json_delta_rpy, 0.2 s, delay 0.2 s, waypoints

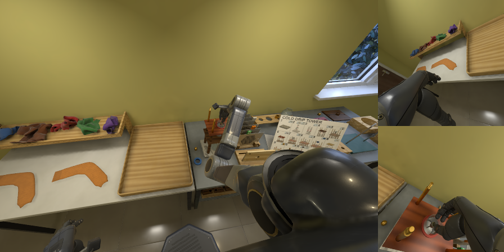R 539 -481 321, 3 1 -100, 90 -44 2, 11, tips 15 33 125, 24 59 126, 6 59 125, -11 43 56, -22 42 51. L 298 296 254, 12 4 -99, -95 -28 -13, 96, tips 15 12 123, 21 -106 124, 4 -106 125, -13 -107 122, -28 -104 102. Base. Head -26 46. Camera 106 -37 863, 63 -30 -72, -44 -90 0

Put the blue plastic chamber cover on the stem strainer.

{"right": {"position": {"x": -9.8, "y": 41.8, "z": 80.1}, "rotation": {"roll": 0.1, "pitch": 0.1, "yaw": -5.5}, "grip": 0.16, "thumb": {"thumb_x": 0.1, "thumb_y": -1.4, "thumb_z": 0.0}, "index": {"index_x": 0.0, "index_y": 2.7, "index_z": 0.1}, "middle": {"middle_x": 0.0, "middle_y": 1.3, "middle_z": 0.1}, "ring": {"ring_x": 0.1, "ring_y": -2.1, "ring_z": 5.7}, "little": {"little_x": 0.3, "little_y": -2.4, "little_z": 4.7}}, "left": {"position": {"x": 0.0, "y": 0.4, "z": -0.2}, "rotation": {"roll": -0.1, "pitch": 0.0, "yaw": 0.0}}, "base": {"forward": 0.3, "left": 0.4, "turn_left": 0.0}}
